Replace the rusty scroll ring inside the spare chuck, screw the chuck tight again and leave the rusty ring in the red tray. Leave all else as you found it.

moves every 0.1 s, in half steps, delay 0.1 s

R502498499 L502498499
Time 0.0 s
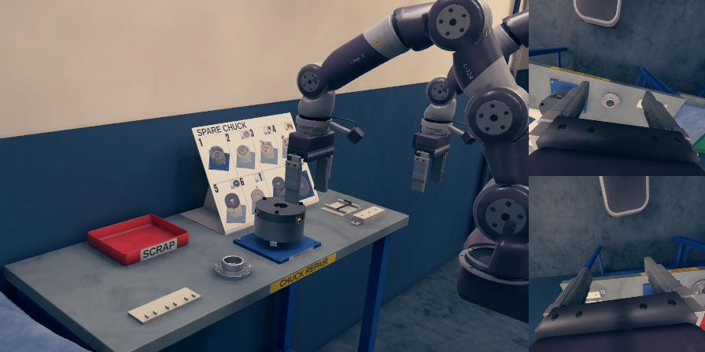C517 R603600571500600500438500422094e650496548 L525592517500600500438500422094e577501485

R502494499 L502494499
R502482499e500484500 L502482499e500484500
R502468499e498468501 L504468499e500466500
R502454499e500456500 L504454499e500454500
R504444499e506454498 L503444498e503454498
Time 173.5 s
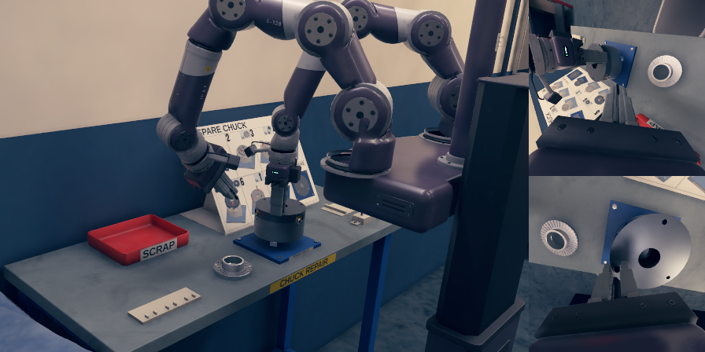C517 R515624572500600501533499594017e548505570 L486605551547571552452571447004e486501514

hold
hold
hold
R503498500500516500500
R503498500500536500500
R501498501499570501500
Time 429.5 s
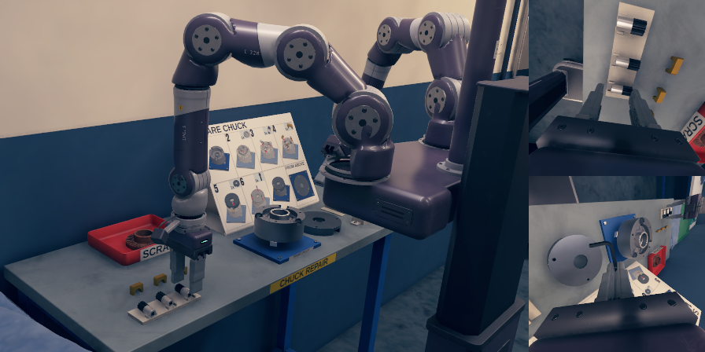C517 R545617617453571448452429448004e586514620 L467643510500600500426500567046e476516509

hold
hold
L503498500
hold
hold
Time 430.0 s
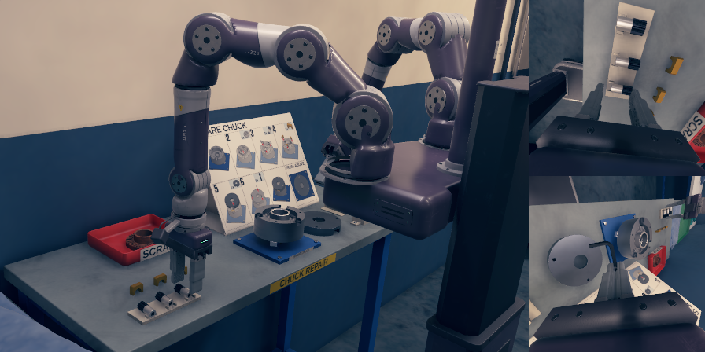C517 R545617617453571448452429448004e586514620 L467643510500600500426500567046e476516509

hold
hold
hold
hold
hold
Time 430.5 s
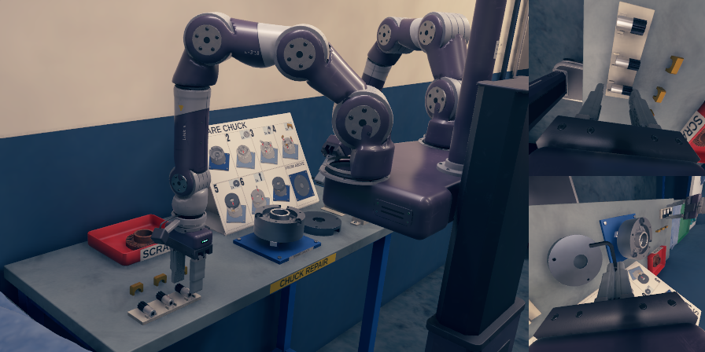C517 R545617617453571448452429448004e586514620 L467643510500600500426500567046e476516509

hold
hold
hold
hold
hold
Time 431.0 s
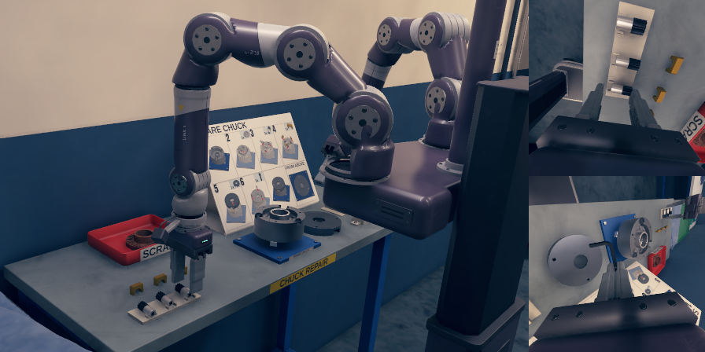C517 R545617617453571448452429448004e586514620 L467643510500600500426500567046e476516509

hold
hold
hold
hold
hold
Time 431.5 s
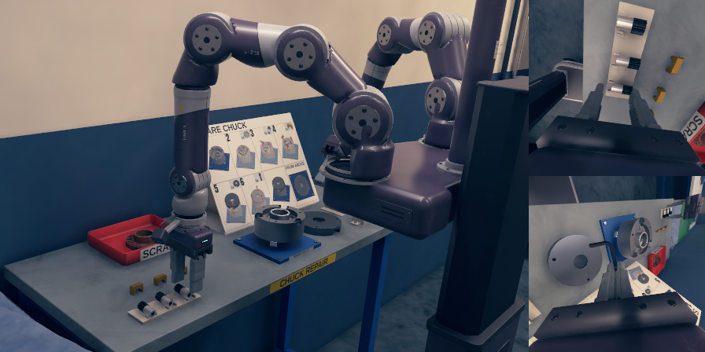C517 R545617617453571448452429448004e586514620 L467643510500600500426500567046e476516509

hold
hold
hold
hold
hold
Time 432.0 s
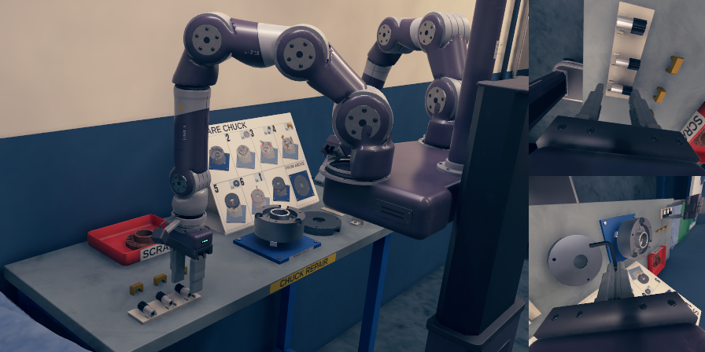C517 R545617617453571448452429448004e586514620 L467643510500600500426500567046e476516509

hold
hold
hold
hold
hold
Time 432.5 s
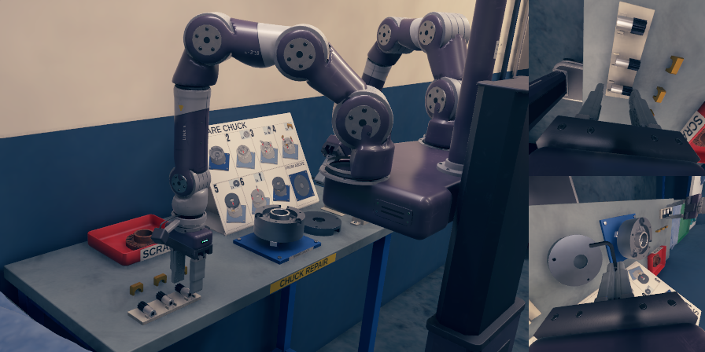C517 R545617617453571448452429448004e586514620 L467643510500600500426500567046e476516509

hold
hold
hold
hold
hold
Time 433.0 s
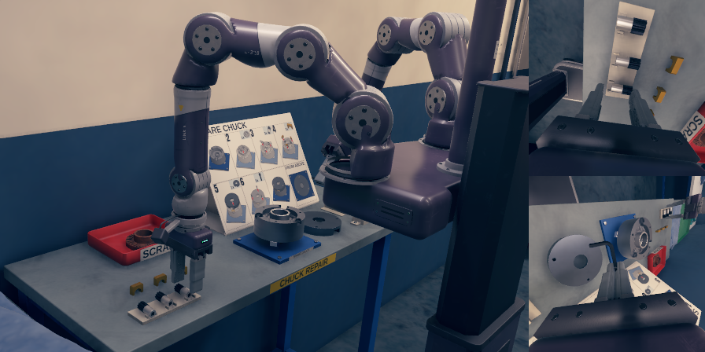C517 R545617617453571448452429448004e586514620 L467643510500600500426500567046e476516509

hold
hold
hold
hold
hold
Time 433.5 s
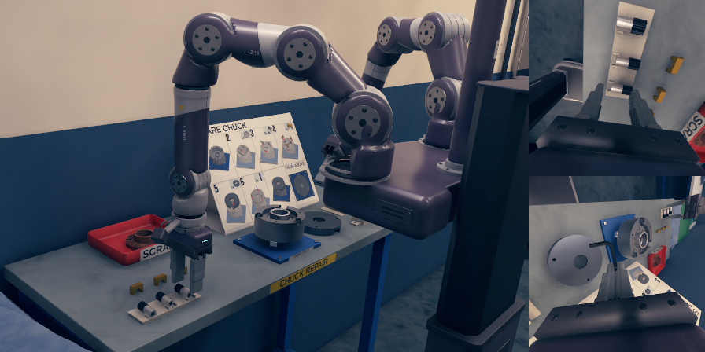C517 R545617617453571448452429448004e586514620 L467643510500600500426500567046e476516509

hold
hold
hold
hold
hold
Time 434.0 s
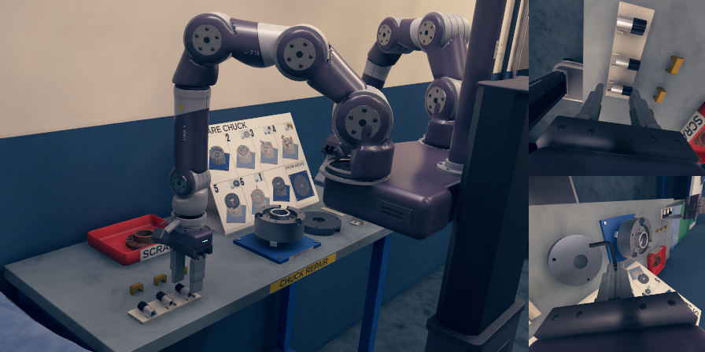C517 R545617617453571448452429448004e586514620 L467643510500600500426500567046e476516509

hold
hold
hold
hold
hold
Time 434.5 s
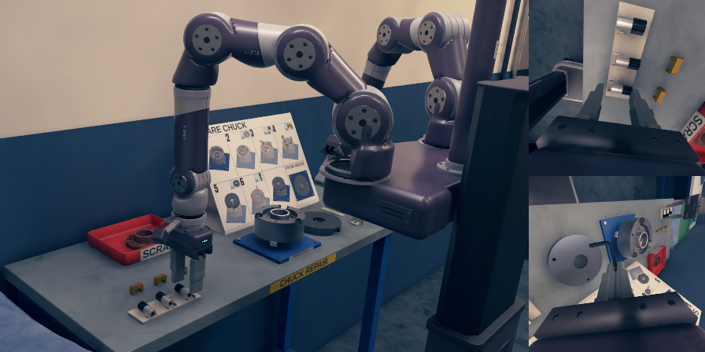C517 R545617617453571448452429448004e586514620 L467643510500600500426500567046e476516509

hold
hold
hold
hold
hold
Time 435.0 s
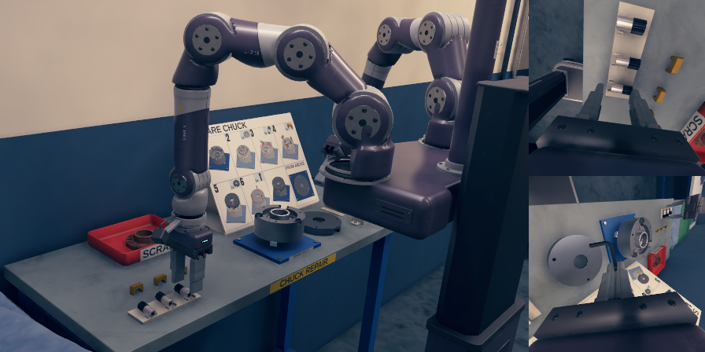C517 R545617617453571448452429448004e586514620 L467643510500600500426500567046e476516509

hold
hold
hold
hold
hold
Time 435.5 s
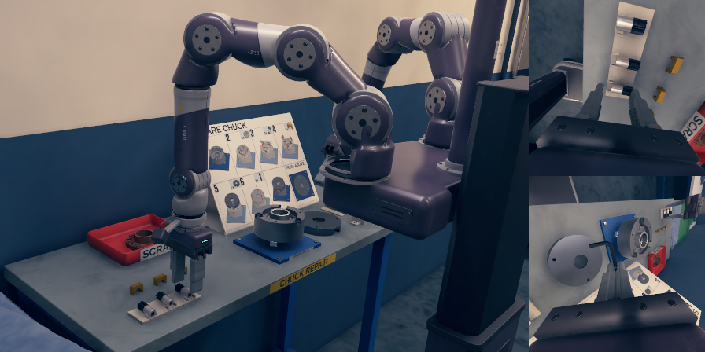C517 R545617617453571448452429448004e586514620 L467643510500600500426500567046e476516509

hold
hold
hold
hold
hold
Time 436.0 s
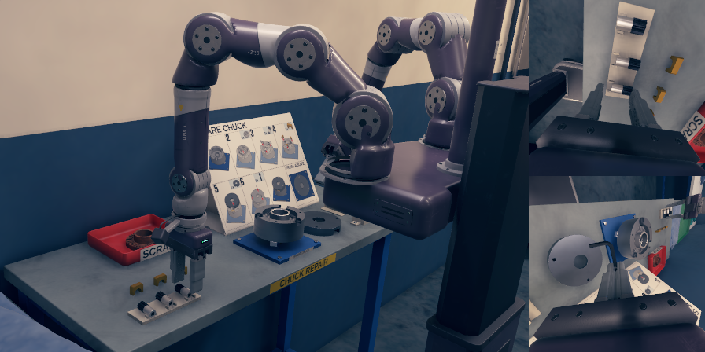C517 R545617617453571448452429448004e586514620 L467643510500600500426500567046e476516509

hold
hold
hold
hold
hold
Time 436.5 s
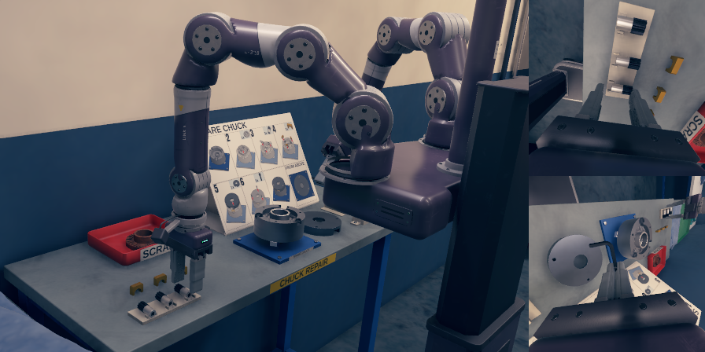C517 R545617617453571448452429448004e586514620 L467643510500600500426500567046e476516509

hold
hold
hold
hold
hold
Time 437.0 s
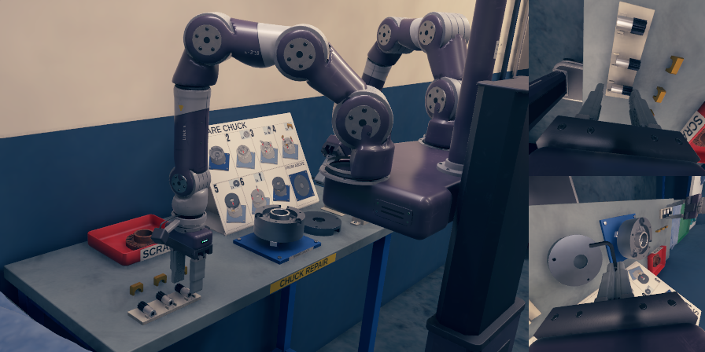C517 R545617617453571448452429448004e586514620 L467643510500600500426500567046e476516509

hold
hold
hold
hold
hold
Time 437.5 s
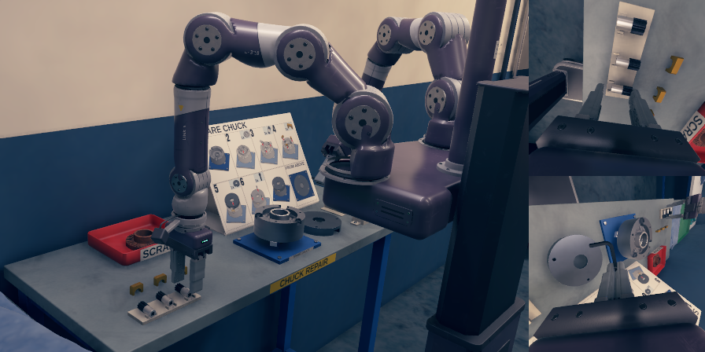C517 R545617617453571448452429448004e586514620 L467643510500600500426500567046e476516509

hold
hold
hold
hold
hold
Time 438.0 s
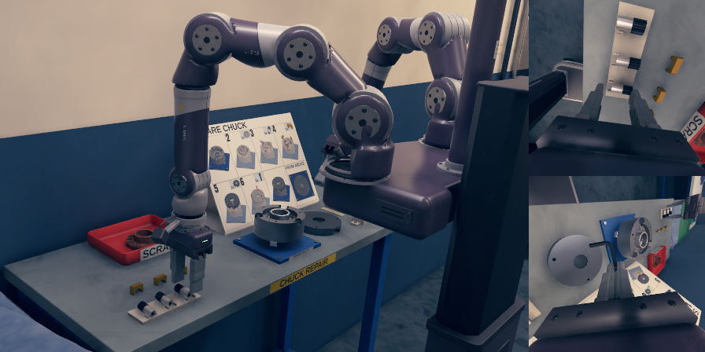C517 R545617617453571448452429448004e586514620 L467643510500600500426500567046e476516509

hold
hold
hold
L498500504
L496502507
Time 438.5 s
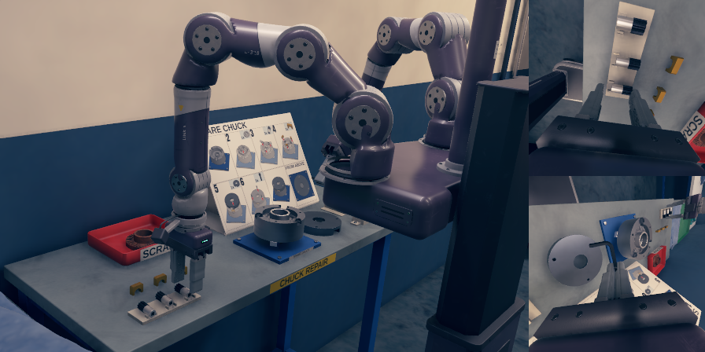C517 R545617617453571448452429448004e586514620 L467643510500600500426500567046e476516509

L496502507
L494504505
L497504503
L501506501
L500506500
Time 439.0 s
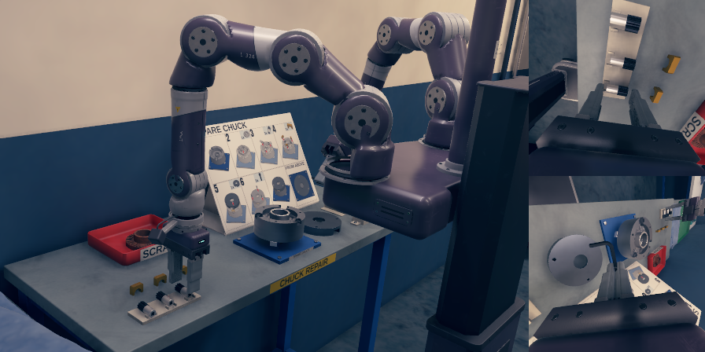C517 R545617617453571448452429448004e586514620 L466644512500600500426500567046e474518510

L500504500
L501502499
hold
hold
L501498499500500500495
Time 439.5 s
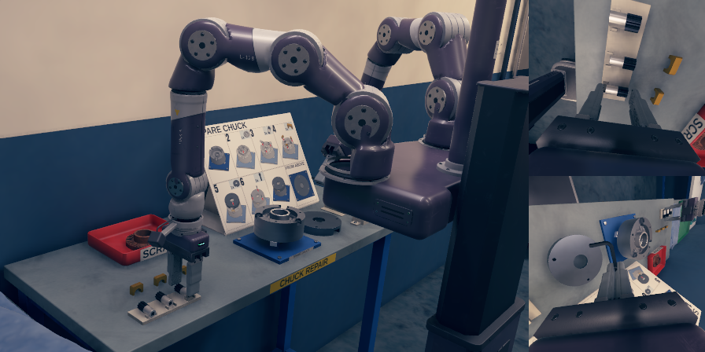C517 R545617617453571448452429448004e586514620 L466646512500600500426500567046e474519510

hold
L504498499500500500495
L503498500500500500495
L503498500500500500495
L501500499500500500495
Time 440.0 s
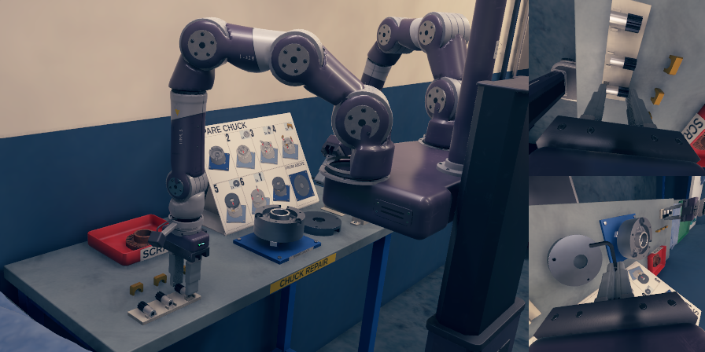C517 R545617617453571448452429448004e586514620 L466646512500600500426500567038e474519510

hold
L501498499500500500495
hold
L503498500499500501504
hold
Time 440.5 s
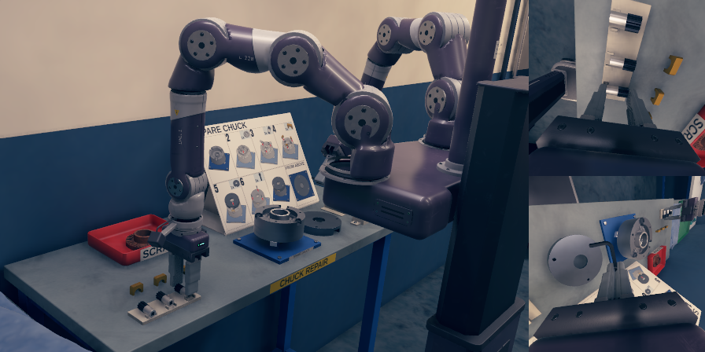C517 R545617617453571448452429448004e586514620 L466646512501600500426500567038e474519510

hold
hold
hold
L501496499
L501492499
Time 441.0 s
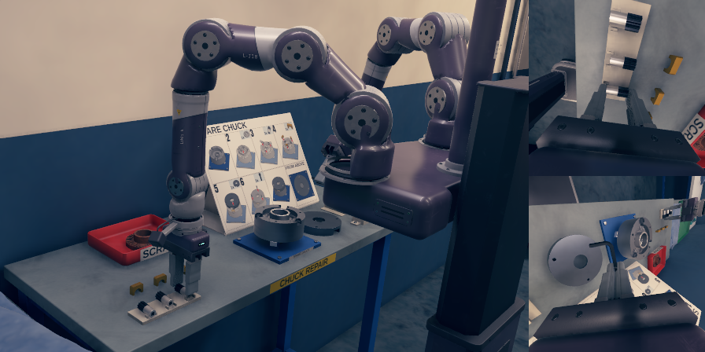C517 R545617617453571448452429448004e586514620 L466646512500600499426500567038e475519511

L503484500
L506476503
L512470510
L524464519
L535456531
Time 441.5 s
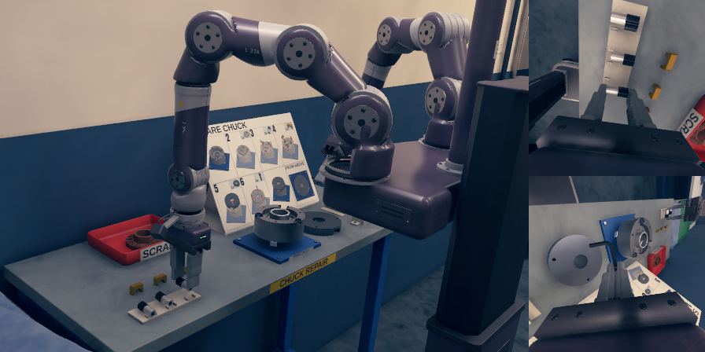C517 R545617617453571448452430448004e586514620 L466641513500600499426500567038e477515511

L541450538
L546450539
L547454538
L546456539501500499500
L543456542
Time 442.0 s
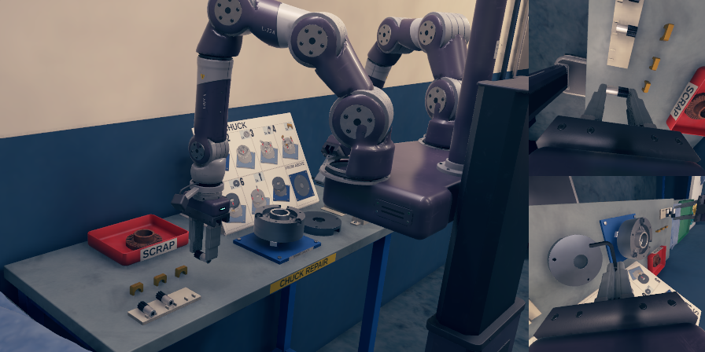C517 R545617617453571448452429448004e586514620 L475629523499600499426500567038e486503519

L545460545e537462536
L550468547
L554482548
L555490550
L557496554
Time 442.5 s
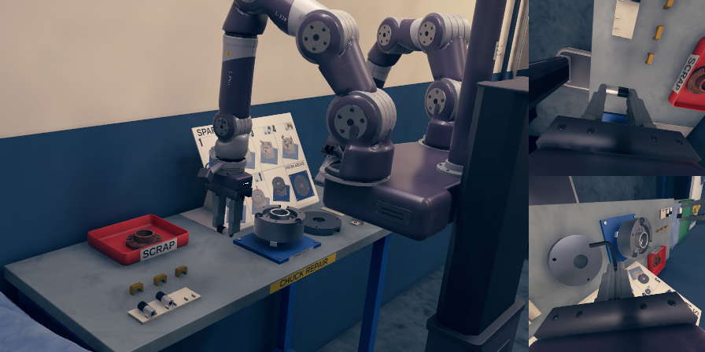C517 R545617617453571448452429448004e586515620 L487620535500600500426500567038e497493529

L555498555
L554502557
L554502557
L555500558
L554498557
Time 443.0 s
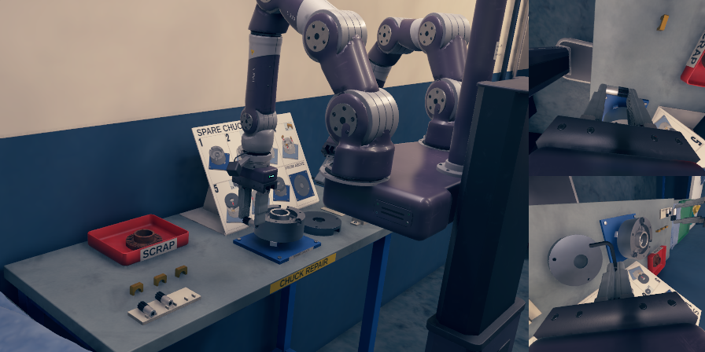C517 R545617618453571448452429448004e586515620 L500620549500600500426500567038e508493541

L554498557
L552498558
L551498557
L551498554
L551500554
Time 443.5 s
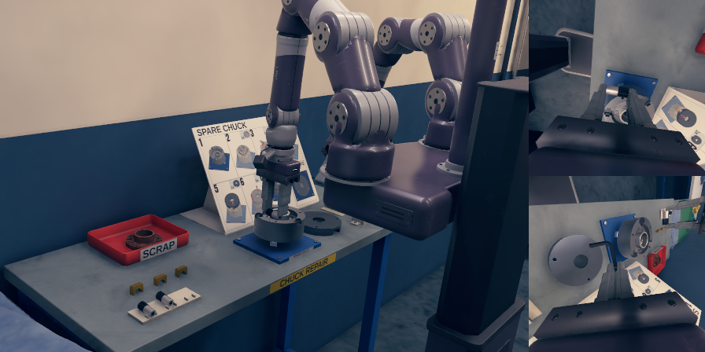C517 R545617618453571448452429448004e586515620 L514619564499600499426500567038e521494551

L549504552
L541508544
L530514532
L518518519
L511518509
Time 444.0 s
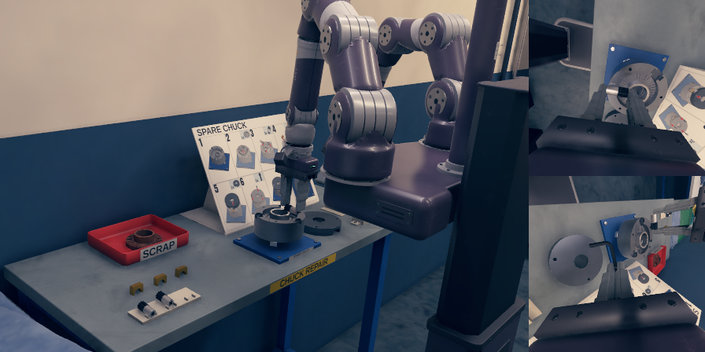C517 R545617618452571448452429448004e586515620 L525621577500600499426500567038e530497558

L504512502
L500506500
L499502499
hold
hold
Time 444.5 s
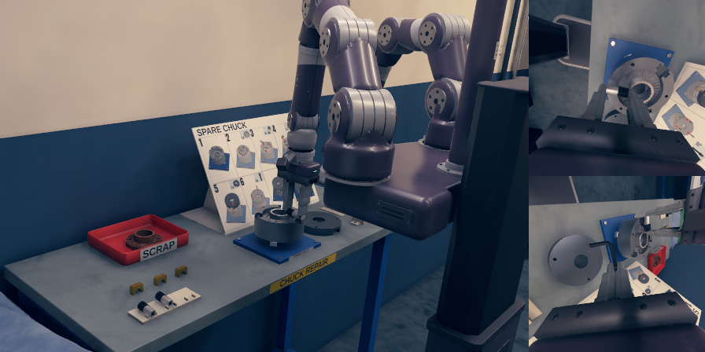C517 R545617618452571448452429448004e586515620 L526624578500600500426500567038e531500560

hold
hold
hold
hold
L499498496
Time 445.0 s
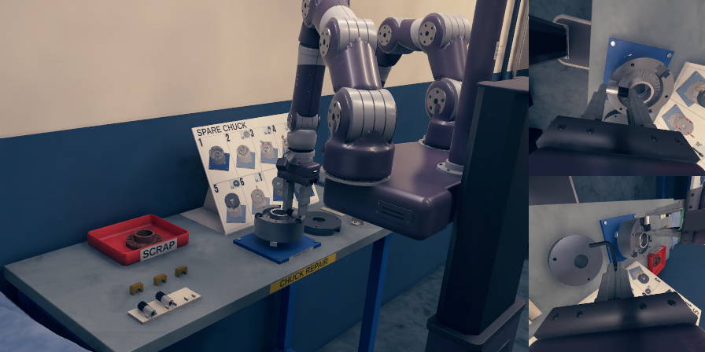C517 R545617618452571448452429448004e586515620 L526624578500600500426500567038e530500560

hold
hold
hold
hold
hold
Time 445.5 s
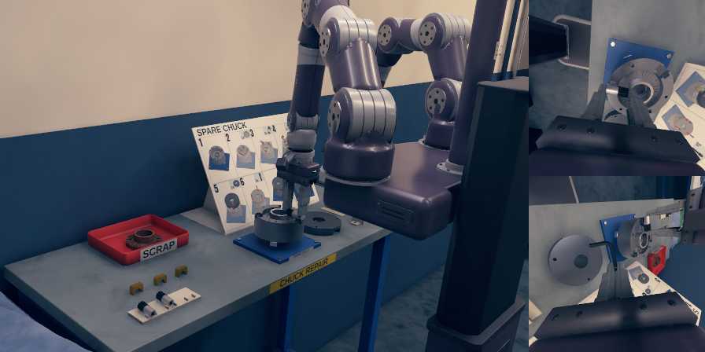C517 R545617618452571448452429448004e586515620 L526624578500600500426500567038e530500560

hold
hold
hold
hold
hold
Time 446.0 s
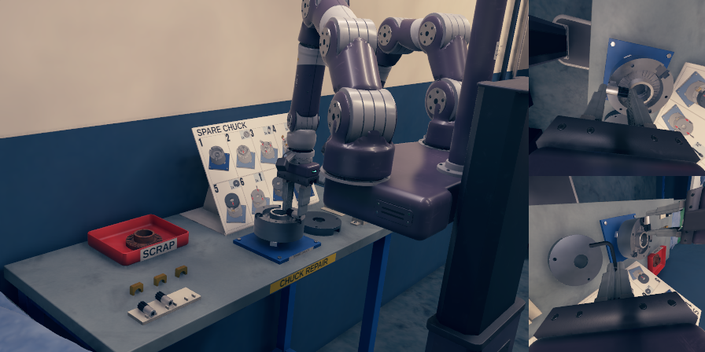C517 R545617618452571448452429448004e586515620 L526624578500600500426500567038e530500560

hold
hold
hold
hold
hold
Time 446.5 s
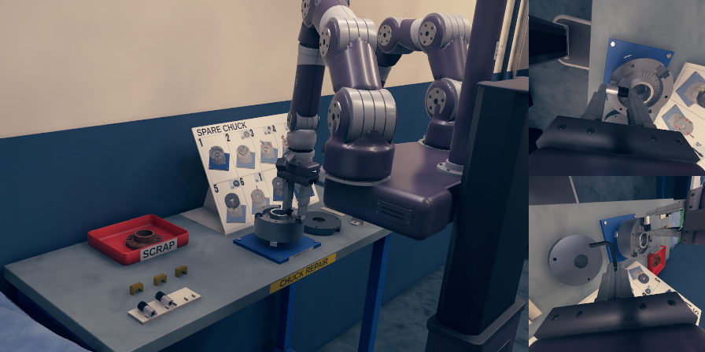C517 R545617618452571448452429448004e586515620 L526624578500600500426500567038e530500560

hold
hold
hold
hold
hold
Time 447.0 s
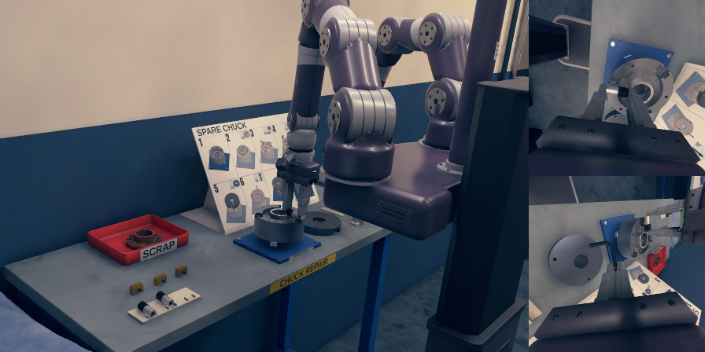C517 R545617618452571448452429448004e586515620 L526624578500600500426500567038e530500560

hold
hold
hold
hold
hold
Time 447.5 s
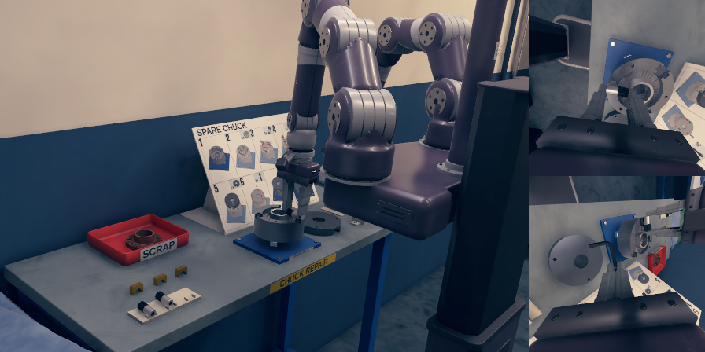C517 R545617618452571448452429448004e586515620 L526624578500600500426500567038e530500560

hold
hold
hold
hold
hold
